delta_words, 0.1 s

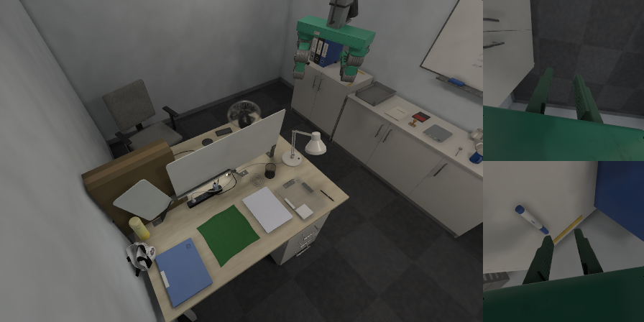R 1133 1296 2586, 33 69 64, -42 -50 76, 38. L 639 1312 2440, 4 100 2, -89 4 -44, 36. Base. Camera 2219, -1 75 66, 100 1 0

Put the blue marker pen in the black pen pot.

R left 6 down 22 near 19 tipnear 12 ccw 2 tipright 7 L left 23 down 5 away 3 ccw 4 B500500500
